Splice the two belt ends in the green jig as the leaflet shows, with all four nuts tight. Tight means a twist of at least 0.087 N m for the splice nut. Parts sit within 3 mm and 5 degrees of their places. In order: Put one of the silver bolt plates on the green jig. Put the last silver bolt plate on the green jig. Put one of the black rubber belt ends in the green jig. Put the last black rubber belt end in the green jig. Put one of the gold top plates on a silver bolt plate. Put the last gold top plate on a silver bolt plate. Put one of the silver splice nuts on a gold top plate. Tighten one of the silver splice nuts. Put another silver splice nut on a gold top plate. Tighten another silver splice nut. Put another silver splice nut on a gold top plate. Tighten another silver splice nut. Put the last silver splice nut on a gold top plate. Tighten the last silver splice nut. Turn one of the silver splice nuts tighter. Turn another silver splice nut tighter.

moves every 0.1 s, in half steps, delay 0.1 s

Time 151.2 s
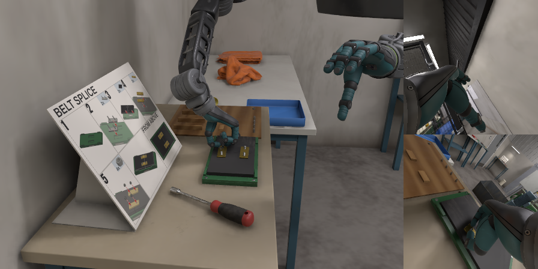C523 R509613491499600491595504531005t517533606i518561607m506543574r490541566e508511553 L552544399445557439539582542096t515512623i521394624m504394625r487393622e679547436

hold
R500500500
Rt500504500i500496500
R502498502500498500500e497506507
Ri500495500e498508509
R502498502500500498500t500502500i501495500
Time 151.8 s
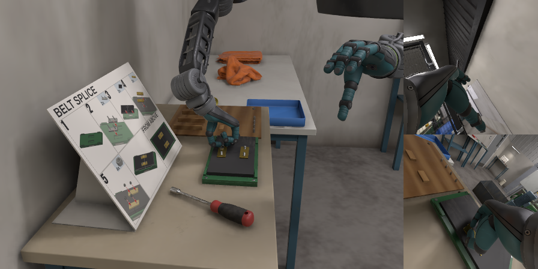C523 R509613491499600491595504531000t517536606i518558608m506543574r490541566e508511553 L552544399445557439539582542096t515512623i521394624m504394625r487393622e679547436

R502498500500504498500i501495500
Rt500499500i501495500
R502500500500506500500i500500499
R500500500500512500500t500502499i500498498m500500499r500500499
R498500498500532498500m500500497r500500497
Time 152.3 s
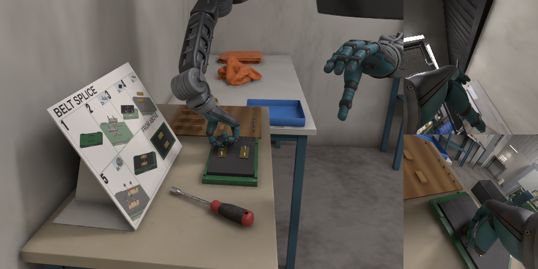C523 R510612491499600491596504528000t518536606i519553607m506543574r490541566e507512554 L552544399445557439539582542096t515512623i521394624m504394625r487393622e679548436

R498502498499568494500t500504498i500496499
R498502500498600490500i501496498m500500497r500500497
R498502500498614488500t501504498i501495498m500500497r500500497
R498502500498618488500t501505498i501494497m500500497
R500502500498618488500m500500497r500500497
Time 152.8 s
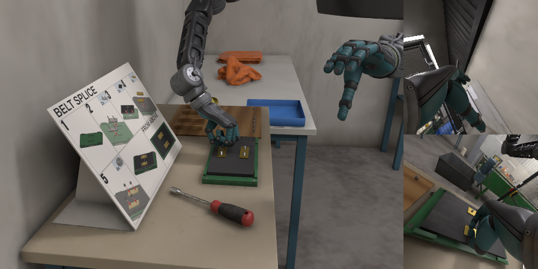C523 R509612491498600491595499468000t517537605i519553607m506543570r490541562e502511569 L552544399445557439539582542096t515512623i521394624m504394625r487393622e679548436

R498502502498616490500t502506498m500500497
R498502502498612490500t502507497i501493496m500500497r500501497
R498504502498612490500
R496502503496614491500t503507497m500501498r500501498
R495502503496616493500e504442428
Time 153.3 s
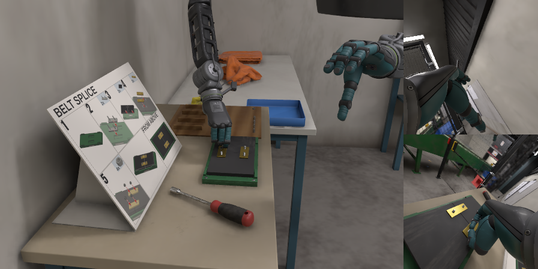C523 R508612490499600491525492404000t516537606i519553607m506544565r490542558e498500579 L552544399445557439539582542096t515512623i521394624m504394625r487393622e679548436

R495502503496618493500e506496460
R501502504498618492500m500501498r500501499e505550503
R505502503500616490500e509598535
R506502501502616489500e520620531
R506502501500616490500
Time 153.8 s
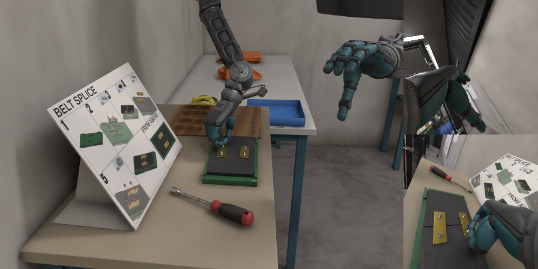C523 R508612490498599489431491428000t516536606i519551607m506545563r490543556e499503574 L552544400445557439539582542096t515512623i521394624m504394625r487393622e679548436

R506502499500616490500
R507502496498616490500e536566444
R507502496498616490500e539560439
R507502494498616492500e543556438
R505502495500606492500e540548447
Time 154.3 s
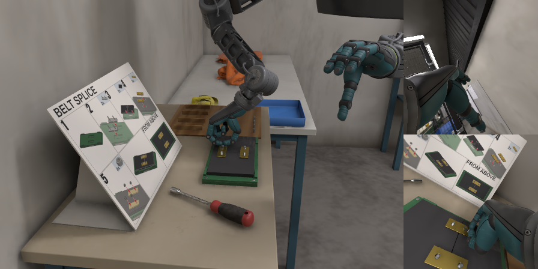C523 R508612492499599490405502530000t516537606i519552607m506545562r490543556e507523568 L552544399445557439539582542096t515512623i521394624m504394625r487393622e679548436

R505502495501568494500
hold
R501502496500506500500
R501502496500500500500
Ri501494497
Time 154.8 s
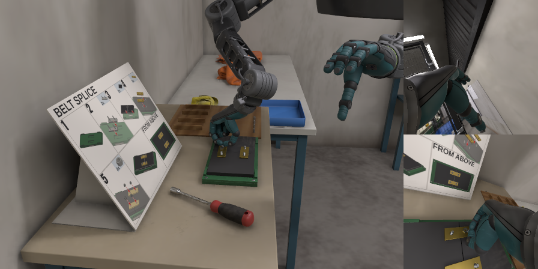C523 R509612492498600491425505566000t516537606i519552607m506545562r490543556e512529562 L552544399445557439539582542096t515512623i521394624m504394625r487393622e679548436

Rt501503498i500497498
Rt500499500i500501500
R501500496t500497500i500502500
R501500496t500495501i499504500
Rt500492500i498512500m500499503r500499503
Rt501495501m500498507r500498506
Rt501497500i499507500m500499508r500497507
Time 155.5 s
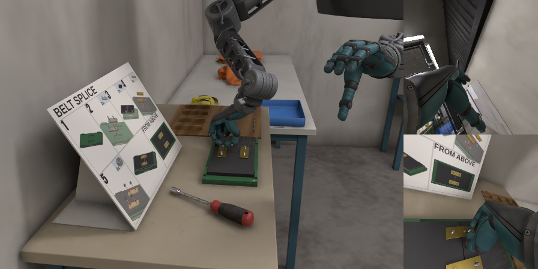C523 R509612491499600491425505566005t516532606i518558607m506545563r490543556e512530562 L552544399445557439539582542096t515512623i521394624m504394625r487393622e679548436

Rm500499507r500499506
Rm500500505r500500504
Ri500500501
R500494500500498500500r500500502
R500488498500496500500m500500501
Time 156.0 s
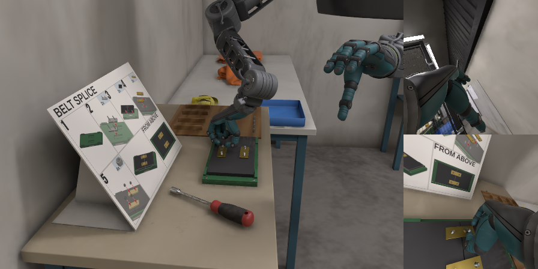C523 R509612491499600491425505566010t517529606i518565607m506543573r490540565e512530562 L552544399445557439539582542096t515512623i521394624m504394625r487393622e679548436

R497480496502486500500
R496476493506472501500
R496476491508456500500
R496480489510446500500e482466502
R496484491508450500500
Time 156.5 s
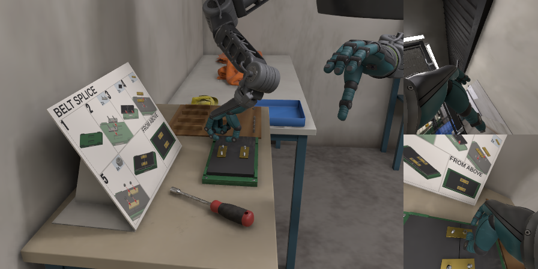C523 R509608490500600494414503551010t517529606i518565608m506543574r490540566e510526562 L552544399445557439539582542096t515512623i521394624m504394625r487393622e679548436

R496490491506464501500
R499496494504478499500
hold
hold
hold
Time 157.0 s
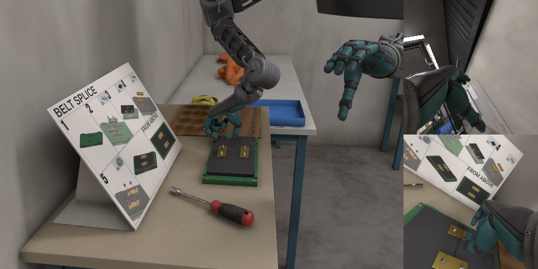C523 R508605488500600499403500525010t517529606i518565608m506543574r490540566e507521563 L552544399445557439539582542096t515512623i521394624m504394625r487393622e679548436

hold
R502500500e509528515
Re520554529
R504502499e529568533
R502500498e533566530
Re536564527
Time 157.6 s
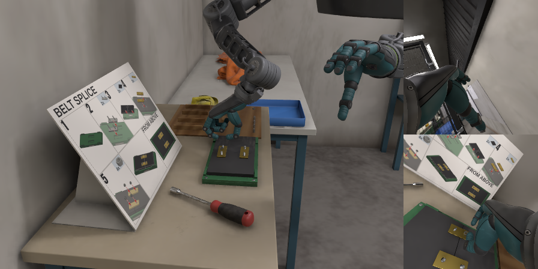C523 R508605488501600499403501525010t517529606i518565608m506543574r490540566e511530567 L552544399445557439539582542096t515512623i521394624m504394625r487393622e679547436

R500500498498498500500e542564526
R502500498e547562521
R502500498e550560516
R502498498e553556512
R502498498e559554509
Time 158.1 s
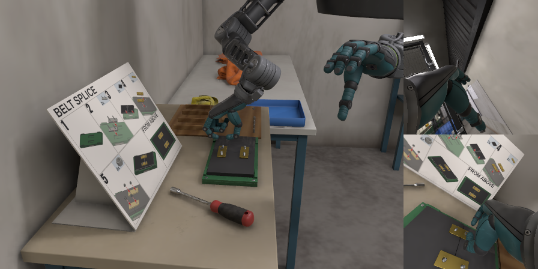C523 R508605488501600499403501524010t517529606i518565608m506543574r490540566e521545573 L552544399445557439539582542096t515512623i521394624m504394625r487393622e679548436

Re560550506
Re547536503
hold
R498500498
R498500498
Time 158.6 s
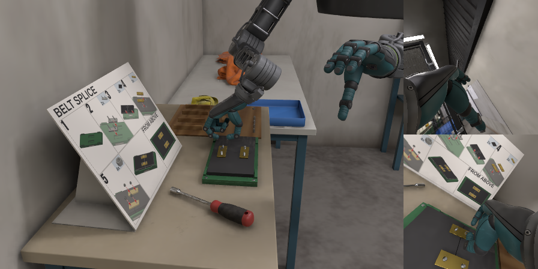C523 R508605488501600499403501525010t517529606i518565608m506543574r490540566e533555575 L552544399445557439539582542096t515512623i521394624m504394625r487393622e679547436

hold
hold
R499510504500486502500
R497522507500472502500
R498534511500464500500
R498538509500466500500
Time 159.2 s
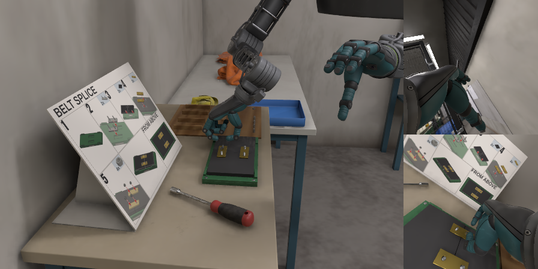C523 R508607489500600499401500516010t517529606i518565608m506543574r490540566e532555577 L552544399445557439539582542096t515512623i521394624m504394625r487393622e679547436

R499532506500478500500
R500520502
hold
hold
hold
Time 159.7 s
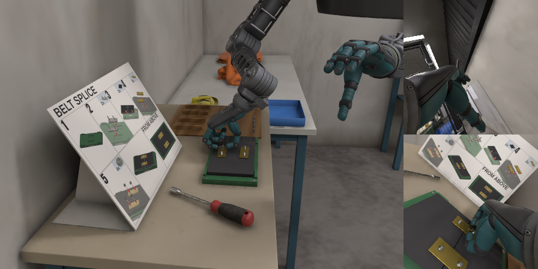C523 R508613490500600499400500500010t517529606i518565608m506543574r490540566e531555582 L552544399445557439539582542096t515512623i521394624m504394625r487393622e679547436

Rt500505500i500494500
hold
Ri501494499
Ri501494499
Rt500501500i501495500
Rt500502500i500495500
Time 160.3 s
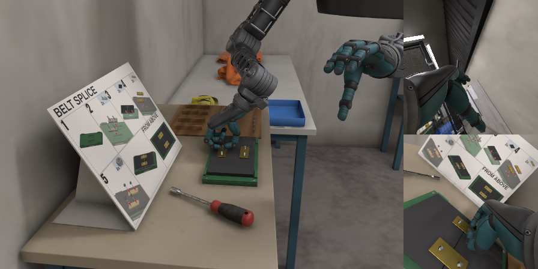C523 R508613490500600499400500500002t517534606i518558608m506543574r490540566e531555582 L552544399445557439539582542096t515512623i521394624m504394625r487393622e679547436

Rt500501500i499500500
Rt500501499i500498499r500500499
Rt501502498i501497498m500500497r500500497
hold
Rt501504498i501495497m500500497r500500497
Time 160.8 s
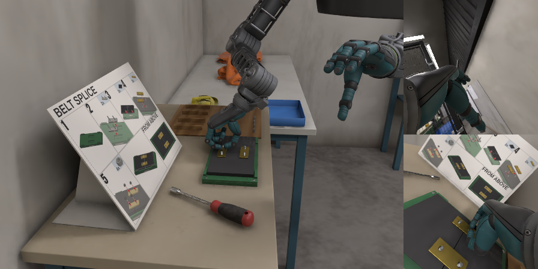C523 R508613490500600499400500500000t517535606i519556608m506543574r490540566e531555582 L552544399445557439539582542096t515512623i521394624m504394625r487393622e679547436

Rt500505498i501494497m500500497r500500497
Rm500500497
R500498500m500500497r500500497
R500496500m500500497
R500488500m500500497r500501497
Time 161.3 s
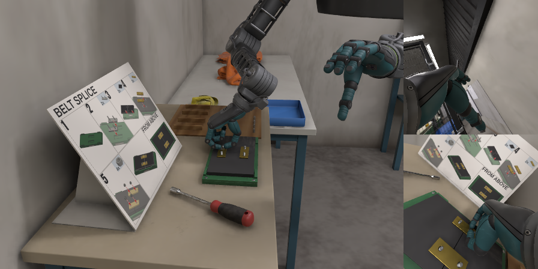C523 R508613490500600499400500500000t517535606i519555608m507543568r490540561e531555582 L552544399445557439539582542096t515512623i521394624m504394625r487393622e679547436

R500480500
R500478500m500500497r500501498
R500480500
R500488500m500501498r500501498
hold
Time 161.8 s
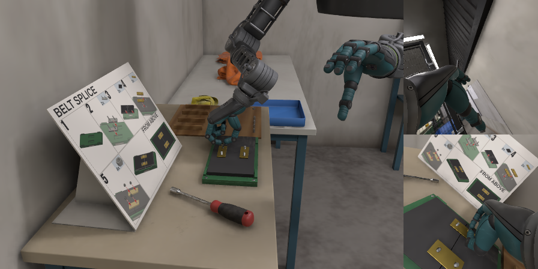C523 R508609490500600499400500500000t517534606i519555608m507543564r490542557e530554582 L552544399445557439539582542096t515512623i521394624m504394625r487393622e679547436

hold
R500500500500490500500
R502500500500478500500
R502502502502460500500e476482533
R503502504502444500500
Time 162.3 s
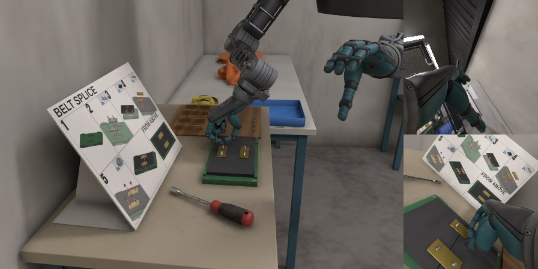C523 R508608490500600499400499493000t517534606i519555608m507544563r490542556e529554584 L552544399445557439539582542096t515512623i521394624m504394625r487393622e679547436

R501502504502430500500
R503502504502422498500
R504502501502420498500e461456549
R502500502502420500500
R500500502502420500500
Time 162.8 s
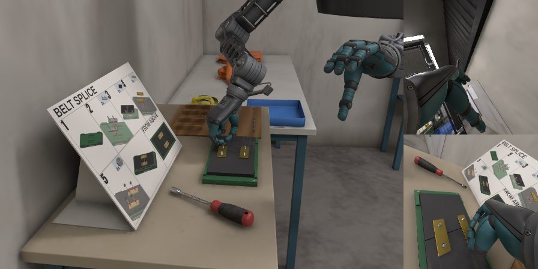C523 R508609490499600501421500439000t517534606i519555608m507544563r490542556e521546596 L552544399445557439539582542096t515512623i521394624m504394625r487393622e679547436

R503502504502418498500
R503502504500418498500e458440513
R500502502500420498500
R498500502500422500500
R500500502500424500500
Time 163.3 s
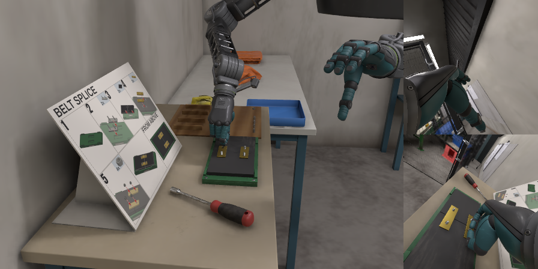C523 R509609491497600502479501402000t517534606i519555608m507544563r490542556e511532600 L552544399445557439539582542096t515512623i521394624m504394625r487393622e679547436

R500500502500428500500
R500500502500430500500
R502500500500430500500
R502500500500424500500
R502498500500420500500
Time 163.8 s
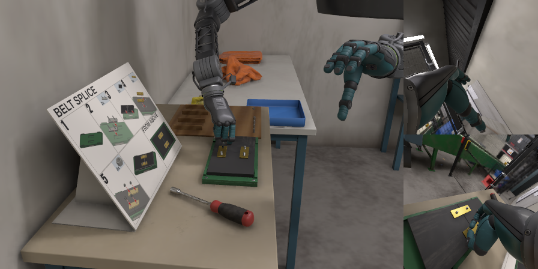C523 R509610491495600500541502409000t517534606i519555608m507544563r490542556e505523594 L552544399445557439539582542096t515512623i521394624m504394625r487393622e679548436

R502498500498418500500
R502500500498418500500
R500502502498418500500e503504434
R498500500498418500500
R498500500498418502500
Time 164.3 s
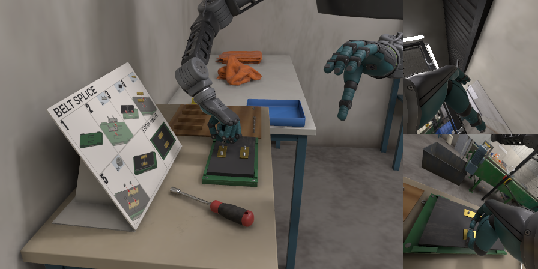C523 R510610491495600495590502456000t517534606i519555608m507544563r490542556e506526581 L552544399445557439539582542096t515512623i521394624m504394625r487393622e679548436

R500500500498422502500
R500500500498428502500e509488433
R498500500498440500500
R498500500500456500500
R500502502500474502500
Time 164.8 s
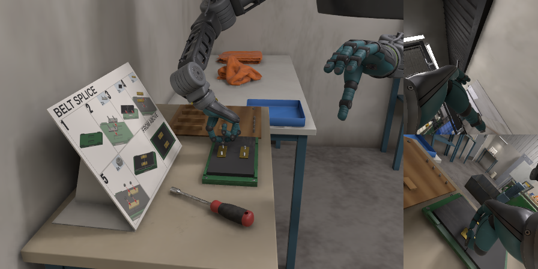C523 R510610491498600492599503514000t517534606i519555608m507544563r490542556e509525565 L552544399445557439539582542096t515512623i521394624m504394625r487393622e679548436

R500502500500488502500
hold
hold
hold
hold
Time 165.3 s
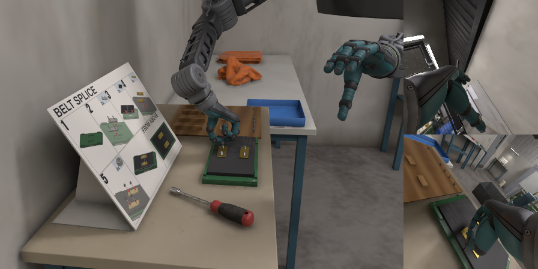C523 R510610491499600491595504530000t517534606i519555608m507544563r490542556e510525562 L552544399445557439539582542096t515512623i521394624m504394625r487393622e679548436

hold
R498502498
hold
R500502498
R500502500498498500500
R500504500
R500504500
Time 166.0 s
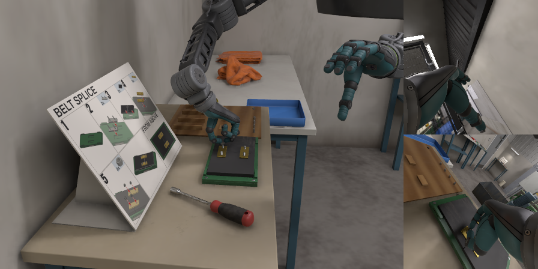C523 R510610491499600491595504531000t517534606i519555608m507544563r490542556e510525561 L552544399445557439539582542096t515512623i521394624m504394625r487393622e679548436

R500504500
R500504500
R500504500
R500504500
R500506500
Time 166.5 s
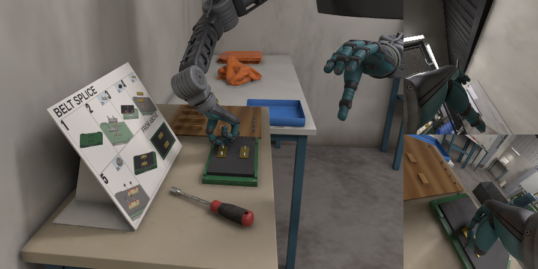C523 R510611491499600490595504531000t517534606i519555608m507544563r490542556e510525561 L552544399445557439539582542096t515512623i521394624m504394625r487393622e679547436

hold
R500504500t502505498m500501500r500501500
R500500500
hold
hold
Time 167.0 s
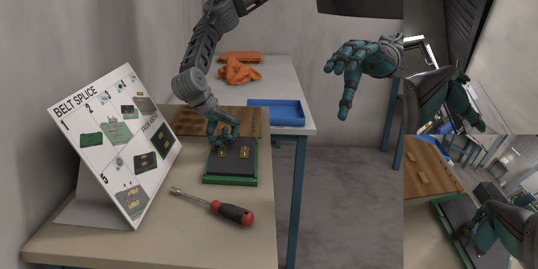C523 R510612491499600490595504531000t517534607i519555608m507545563r490543556e510526561 L552544399445557439539582542096t515512623i521394624m504394625r487393622e679547436

hold
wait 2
R496502503500516500500t501507497i501494497
R494502501502536498500t501509496i501492496
R494502501499570494500
R494504501498596492500e488514590
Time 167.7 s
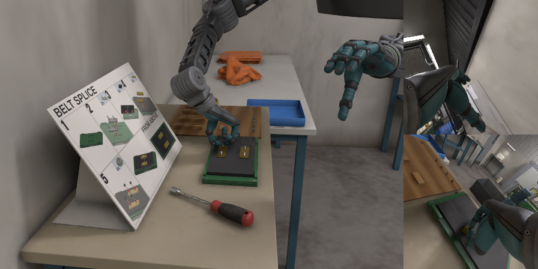C523 R509612491498600490597504525001t518534607i519555608m507545563r490543556e510526563 L552544399445557439539582542096t515512623i521394624m504394625r487393622e679547436

R495504503498614490500i502491495
R496504503498616488500t502508496
R497504505498614488500e499504608
R497504505498608490500
R499504504498592492500
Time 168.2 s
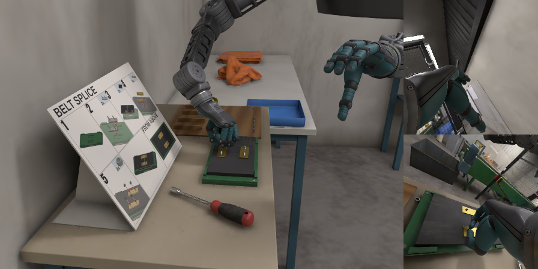C523 R508612490498600491576495435000t518535606i520555609m507545563r490543556e508529587 L552544399445557439539582542096t515512623i521394624m504394625r487393622e679547436

R501504506498572492500
R501504506499558494500
R501504504499554494500
R503504504499554494500e509508527
R505504503499556494500
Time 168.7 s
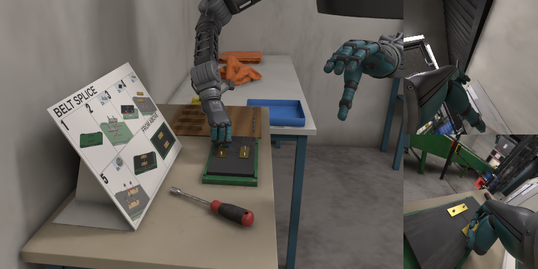C523 R507612490498600490528491404000t518535606i520555609m507545563r490543556e507526599 L552544399445557439539582542096t515512623i521394624m504394625r487393622e679547436

R506504501499556496500
R506502501499556496500
R506502499499566494500
R506502499496584493500
R505502497496600493500
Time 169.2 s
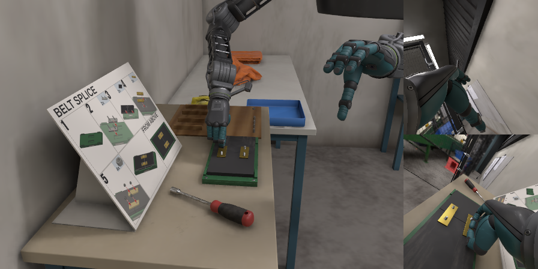C523 R507612491499600490480490402000t518535606i520555609m507545563r490543556e516537605 L552544399445557439539582542096t515512623i521394624m504394625r487393622e679548436

R507500494496610491500
R507500493496616491500
R507500493498618490500e580572421
R505498493498618490500e572556404
R504498491498618490500
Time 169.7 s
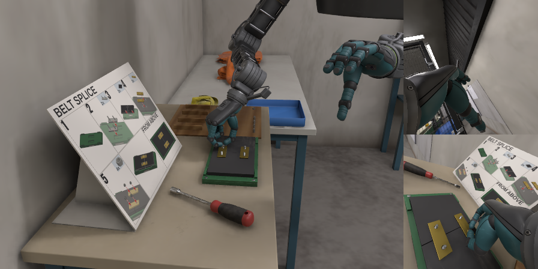C523 R507612492499599490407495464000t517534607i520554609m507545563r490543556e536557598 L552544400445557439539582542096t515512623i521394624m504394625r487393622e679548436

R504498491498618490500
R504498491498618490500e559516376
R505498493498604492500e543502389
R505498493501564494500
hold
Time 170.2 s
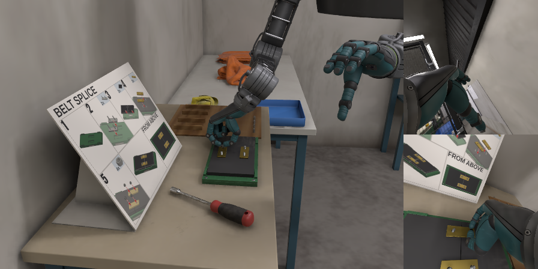C523 R508613492498599489419505558000t517535607i520555609m507545563r490543556e551564571 L552544400445557439539582542096t515512623i521394624m504394625r487393622e679548436

R503498493500504500500
hold
hold
Rt502507497i501491494
R503498495500494500500t501503499i500496498
R502500500502486500500t500499500i500501500
